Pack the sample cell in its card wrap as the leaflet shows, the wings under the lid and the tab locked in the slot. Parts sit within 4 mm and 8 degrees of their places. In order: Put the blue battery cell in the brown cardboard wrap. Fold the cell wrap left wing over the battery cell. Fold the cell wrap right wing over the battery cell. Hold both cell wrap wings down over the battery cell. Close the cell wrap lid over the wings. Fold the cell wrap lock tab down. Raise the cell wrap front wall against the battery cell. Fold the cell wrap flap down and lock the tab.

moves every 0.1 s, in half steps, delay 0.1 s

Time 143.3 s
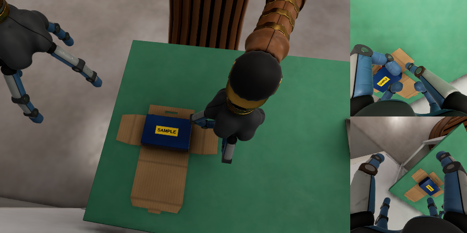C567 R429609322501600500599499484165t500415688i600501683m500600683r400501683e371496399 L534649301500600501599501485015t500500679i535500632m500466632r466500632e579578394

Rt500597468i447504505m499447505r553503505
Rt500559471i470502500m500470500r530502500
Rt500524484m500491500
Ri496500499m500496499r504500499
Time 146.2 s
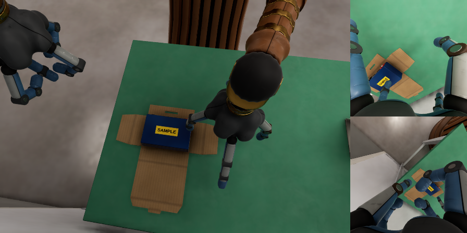C567 R429609322501600500599499484015t500500679i534500632m500534632r466500632e371496399 L534650301499600501599501485172t500596679i646500658m500404679r354500657e579578394

L502504502500500502500t500495500m500511500
L500504502t500493500m500511500
L500504502500500502500t500492500m500511500
L500504502t500492500m500512500
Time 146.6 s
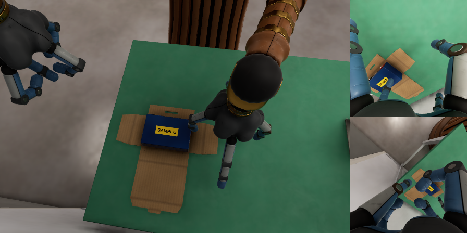C567 R429609322501600500599499484015t500500679i534500632m500534632r466500632e371496399 L534651301498600502599502485151t500589679i646500658m500418679r354500657e579578394

L502504502498500502500t500492500m500512500
L502506502t500492500m500512500
L500506502500500502500t500492500m500512500
L500504502501500504500t500492500m500512500
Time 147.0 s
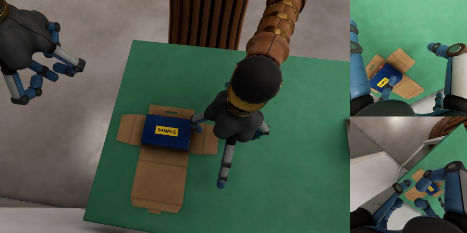C567 R429609322501600500599499484015t500500679i534500632m500534632r466500632e371496399 L534653301497600501599503485126t500578679i646500658m500432679r354500657e580578395

L500504502t500492500m500512500
L502506502500500502500t500489500m500512500
L500506502500500502500t500488499m500513498
L500504502t500488499m500513493
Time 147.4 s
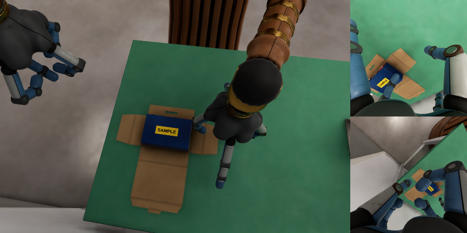C567 R429609322501600500599499484015t500500679i534500632m500534632r466500632e371496399 L533654301495600502599505485101t500567679i646500658m500447679r354500657e580578395

L500506502500500502500t500488500m500512490
L502506502t500489500m500511486
L502504502500500502500t500489498m500504494
L501506504501500504500t500488492m500504495
